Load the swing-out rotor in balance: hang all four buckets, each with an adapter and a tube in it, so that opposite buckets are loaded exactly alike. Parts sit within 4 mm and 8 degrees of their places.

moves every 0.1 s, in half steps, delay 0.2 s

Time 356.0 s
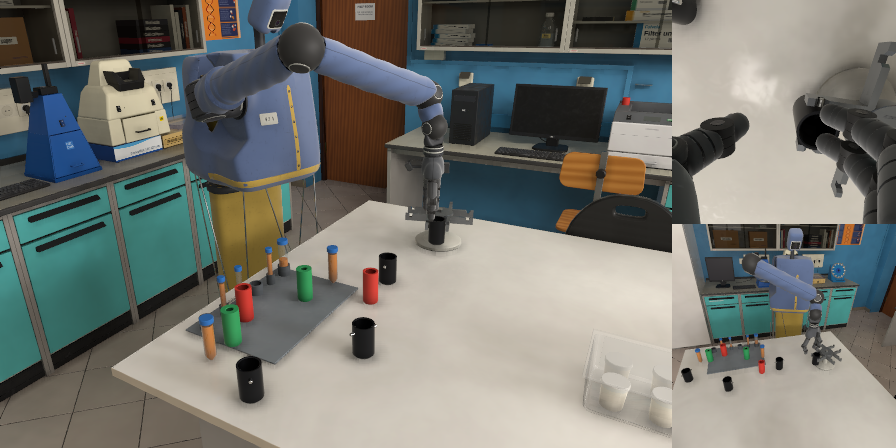C523 R566649633501600501508499600072t500452677i515546678m485546678e470521594

R417492387499466502500
R415496386499462502500e411484453
R415500386499460502500e412484458
R418502389499460502500e418486464
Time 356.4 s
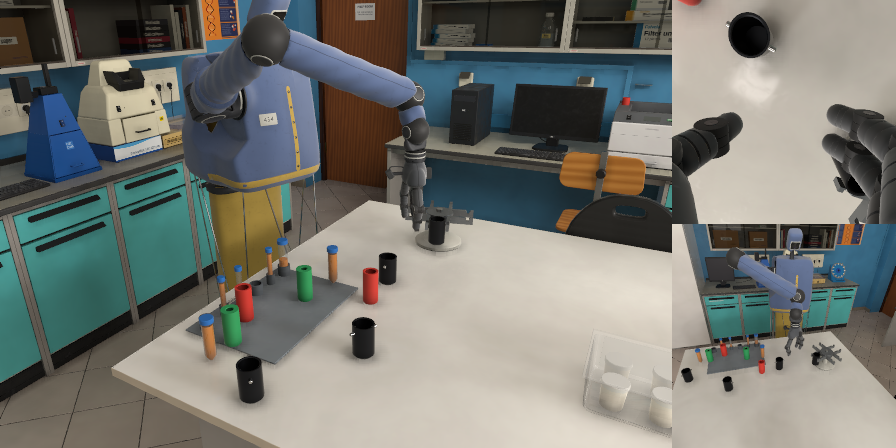C523 R548647608501600501483499599077t500450676i515549678m485549678e450516583

R417504391499458502500e420492465
R415502390500456500500e409514456
R415502390500456500500e405534451
R413504386497456501500e409542453
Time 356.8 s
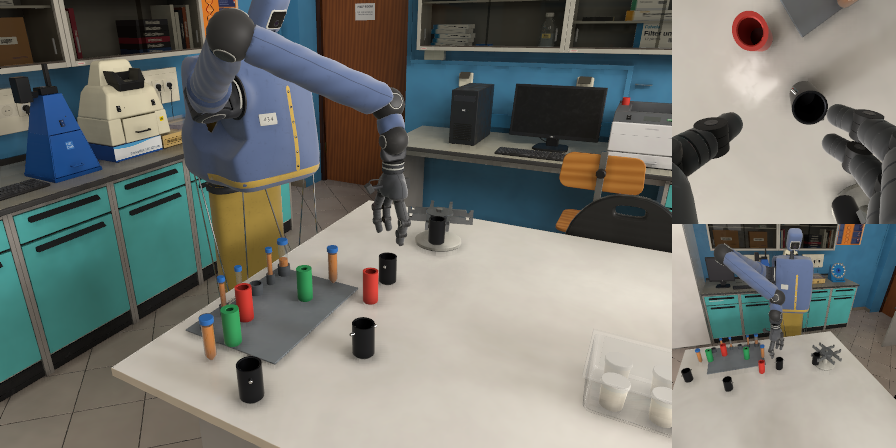C523 R531648584500600502454499589077t500450676i515549678m485549678e431514575

R415502386497454501500e415538462
R417502391497454501500e417538466
R417502391497454501500
R415502390497454501500e430526479
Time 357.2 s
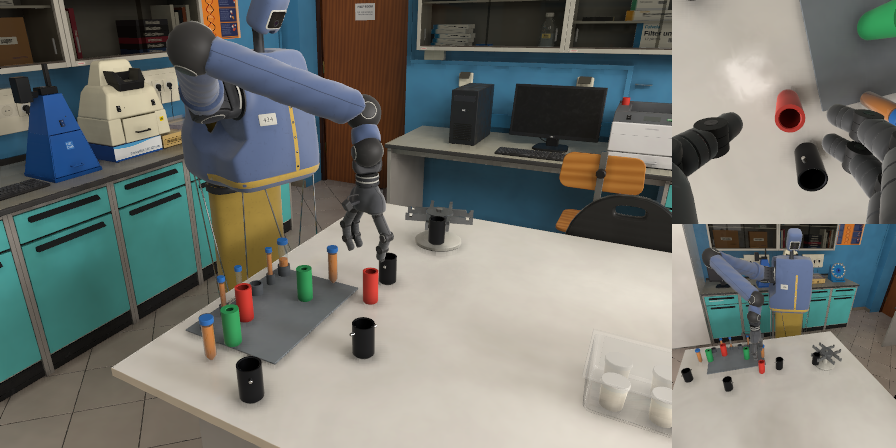C523 R513649560500600501428499569077t500450676i515549678m485549678e411522566

R415504386499454502500e434532480
R417508387499456502500
R419510388497456501500e450524488
R419510391497458501500e453536488
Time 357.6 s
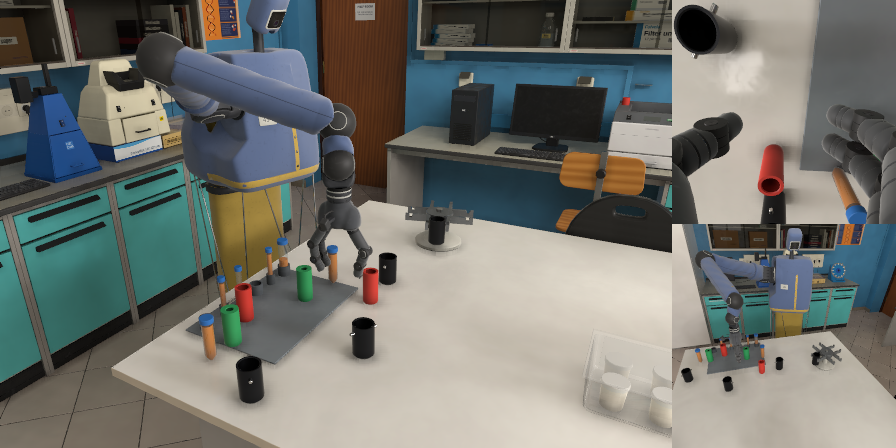C523 R495651535500600502409499542077t500450676i515549678m485549678e396526562

R417512387497460501500e459534489
R418512385497462501500e471528493
R420512386497464501500e476536489
R419514388497466501500e485538490
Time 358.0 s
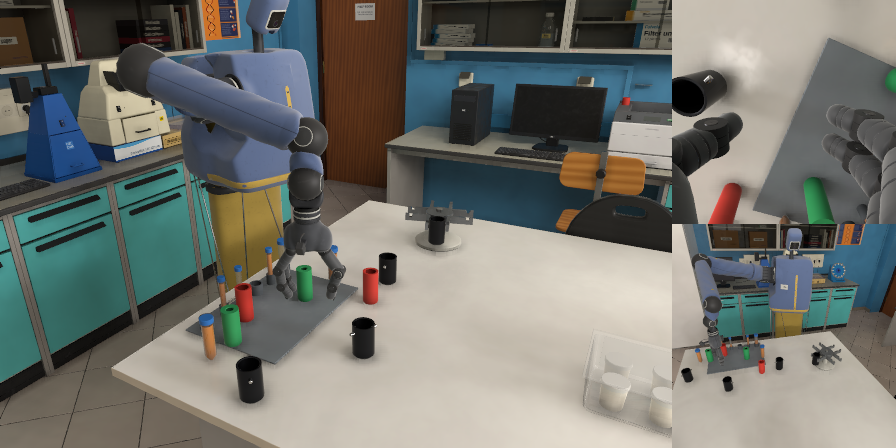C523 R478654511500600501401500513077t500450676i515549678m485549678e387532560

R420518386497468501500e498540489
R424522387497470501500e509550489
R437518400497474501500
R452518417497478501500
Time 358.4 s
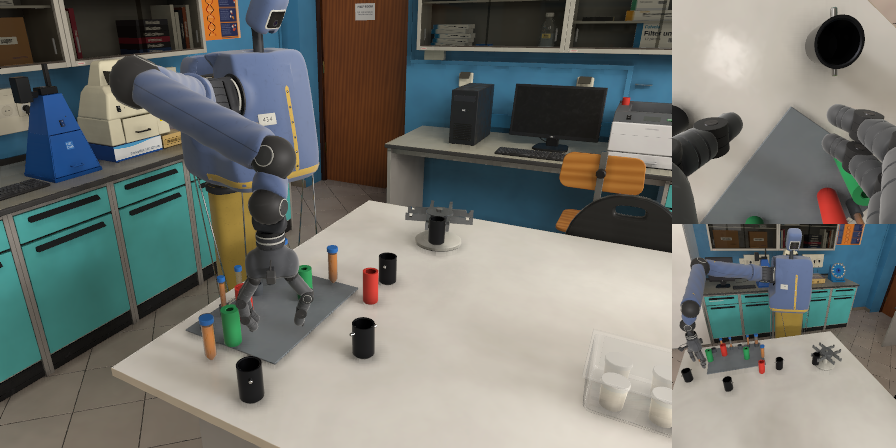C523 R461659487500600501401500490077t500450676i515549678m485549678e384539558

R470510444497486501500
R482508469
R493502488
R498498499
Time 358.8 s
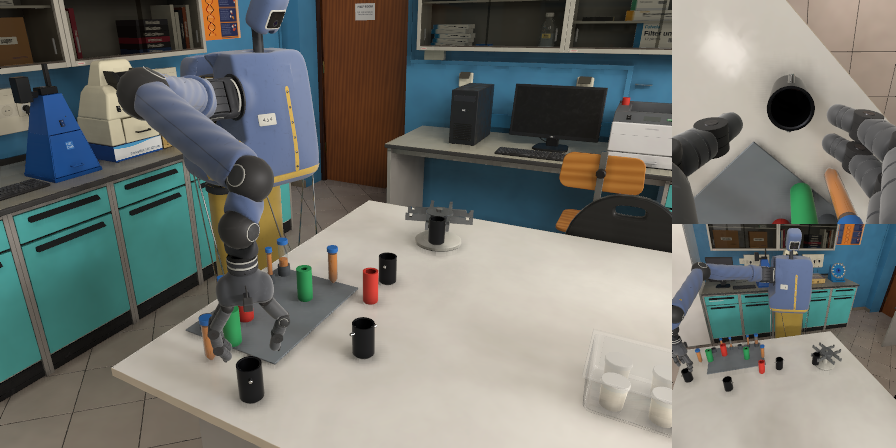C523 R453662473500600501402500479077t500450676i515549678m485549678e388544557

hold
hold
hold
hold
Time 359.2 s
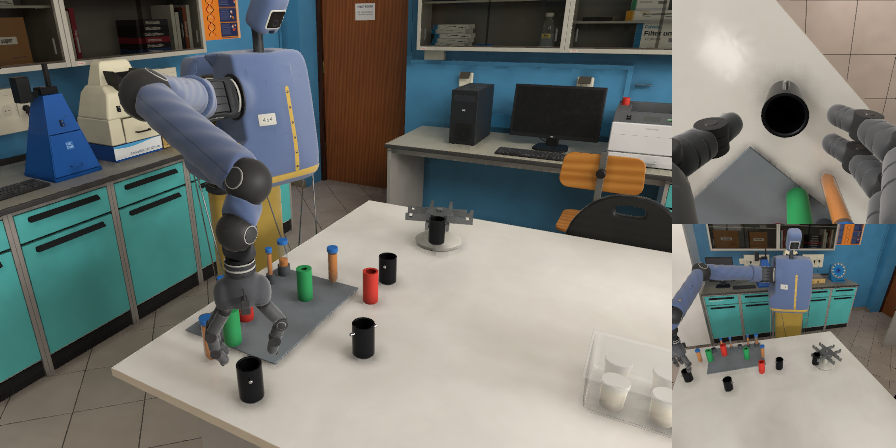C523 R453663472499600500402499479077t500450676i515549678m485549678e389544557

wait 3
R501510506498496499500e509528494
R501524506498494499500e507542493
R499534504500496500500e512544493
R501534506t500504500i500496500m500496500
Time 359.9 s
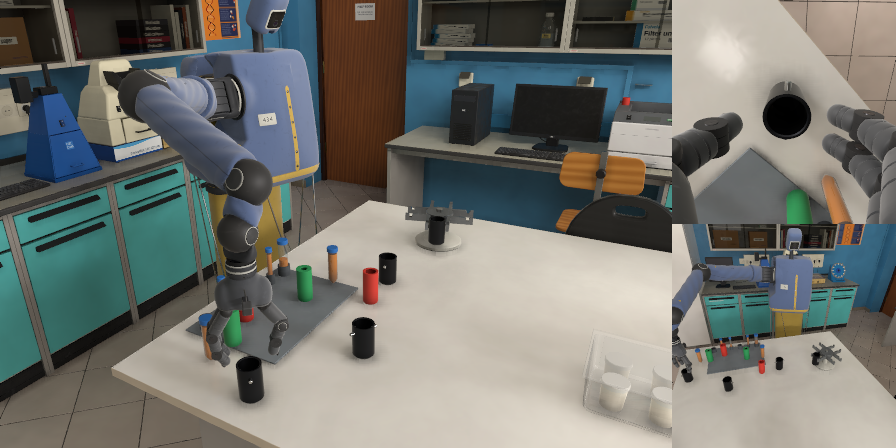C523 R453665472500600500403500477077t500450676i515549678m485549678e388547557

R502524504i500497500m500497500
R498516506t500511499i500492499m500492499
R499502504t500506500i500494500m500494500
Rt500512500i500488500m500488500
